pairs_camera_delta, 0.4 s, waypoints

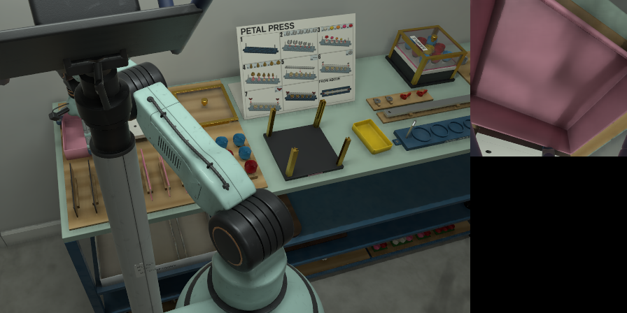R -450 -82 1352, -7 65 76, -29 -74 61, 142, tips 0 -95 138, 82 47 138, -82 47 138. Base. Camera 1030, 7 -65 -75

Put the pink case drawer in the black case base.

position x=+0 y=-4 z=-4 rotation rx=+0.0 ry=-0.1 rz=+0.1 thumb thumb_x=+0 thumb_y=+21 thumb_z=+9 index index_x=-29 index_y=-16 index_z=+11 middle middle_x=+27 middle_y=-15 middle_z=+10 | base forward=+0 left=+0 turn_left=+0.0
